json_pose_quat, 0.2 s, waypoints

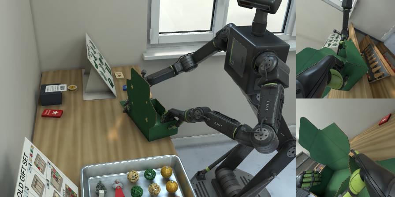R 529 -132 861, -30 94 -14, 95 31 0, 96, tips 14 -36 107, 27 143 97, 4 127 121, -18 145 97, -39 124 85. L 440 81 860, 52 -13 -84, -21 94 -27, 3, tips 14 -41 121, 21 -58 124, 4 -61 125, -13 -75 122, -28 -58 109. Base. Camera 806 1357 1791, -17 -85 -51, -98 19 2
{"right": {"position": [0.529, -0.132, 0.861], "rotation": [0.529, -0.445, -0.611, -0.387], "gripper": 0.096, "thumb": [0.014, -0.036, 0.107], "index": [0.027, 0.143, 0.097], "middle": [0.004, 0.127, 0.121], "ring": [-0.018, 0.145, 0.097], "little": [-0.039, 0.124, 0.085]}, "left": {"position": [0.440, 0.081, 0.860], "rotation": [0.261, -0.141, 0.949, -0.105], "gripper": 0.003, "thumb": [0.014, -0.041, 0.121], "index": [0.021, -0.058, 0.124], "middle": [0.004, -0.061, 0.125], "ring": [-0.013, -0.075, 0.122], "little": [-0.028, -0.058, 0.109]}, "base": [0.000, 0.000, 0.000]}

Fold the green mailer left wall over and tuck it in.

{"right": {"position": [0.528, -0.130, 0.861], "rotation": [0.530, -0.444, -0.611, -0.386], "thumb": [0.015, -0.035, 0.108], "middle": [0.004, 0.123, 0.123], "little": [-0.039, 0.124, 0.084]}, "left": {"position": [0.440, 0.083, 0.850], "rotation": [0.249, -0.142, 0.952, -0.103], "gripper": 0.000, "thumb": [0.018, -0.061, 0.112], "index": [0.020, -0.046, 0.120], "middle": [0.004, -0.054, 0.123], "little": [-0.028, -0.059, 0.109]}}
